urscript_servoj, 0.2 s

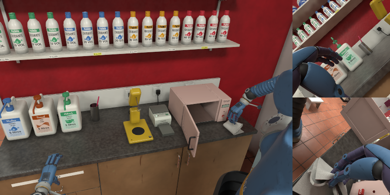R joints 44 120 -92 101 -21 49 67, 204 -823 929, 0 0 -100, 63 78 0, 6, tips 14 25 144, 24 44 143, 6 46 142, -11 42 138. L joints 40 20 -25 66 109 -45 -76, 938 119 926, 42 -64 -65, -35 54 -76, 116, tips 15 27 139, 23 -111 142, 6 -111 142, -10 -112 137. Torso joints 474. Camera 176 569 1821, 42 -76 -50, -87 -49 3
servoj([0.7681, 2.0868, -1.6010, 1.7637, -0.3618, 0.8530, 1.1623]) # right
rq_move(243) # right
set_thumb([0.014, 0.025, 0.144]) # right
set_index([0.024, 0.044, 0.143]) # right
set_middle([0.006, 0.046, 0.142]) # right
set_ring([-0.011, 0.042, 0.138]) # right
servoj([0.6996, 0.3459, -0.4389, 1.1466, 1.8976, -0.7870, -1.3275]) # left
rq_move(0) # left
set_thumb([0.015, 0.027, 0.139]) # left
set_index([0.023, -0.111, 0.142]) # left
set_middle([0.006, -0.111, 0.142]) # left
set_ring([-0.010, -0.112, 0.137]) # left
set_torso([0.474])

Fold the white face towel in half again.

servoj([0.7705, 2.0823, -1.6078, 1.7565, -0.3588, 0.8543, 1.1551]) # right
rq_move(255) # right
set_thumb([0.015, 0.030, 0.144]) # right
set_index([0.023, 0.046, 0.142]) # right
set_middle([0.006, 0.050, 0.141]) # right
set_ring([-0.011, 0.050, 0.139]) # right
